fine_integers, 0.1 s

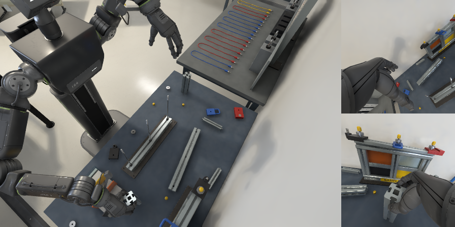R 601 -289 178, 17 47 -87, 94 -34 0, 33, tips 12 11 104, 20 57 106, 5 57 106, -8 34 52, -17 33 46. L 471 129 561, 0 0 -100, -100 0 0, 81, tips 13 10 103, 18 -89 104, 3 -90 105, -11 -90 102, -24 -88 86. Base. Camera 752 -269 965, -26 44 -86, 83 55 2
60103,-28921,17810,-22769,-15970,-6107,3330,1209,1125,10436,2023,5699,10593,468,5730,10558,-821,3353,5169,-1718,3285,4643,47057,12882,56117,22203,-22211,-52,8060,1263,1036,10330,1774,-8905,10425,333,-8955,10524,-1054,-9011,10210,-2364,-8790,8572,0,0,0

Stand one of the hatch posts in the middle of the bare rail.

58069,-24512,23018,-22448,-16300,-5894,1841,1368,2953,10124,1891,4619,10319,527,4800,10187,-821,3353,4970,-1718,3285,4443,47027,12915,56134,22203,-22215,-20,8060,1263,1036,10330,1774,-8905,10425,333,-8955,10524,-1054,-9011,10210,-2364,-8790,8572,0,0,0
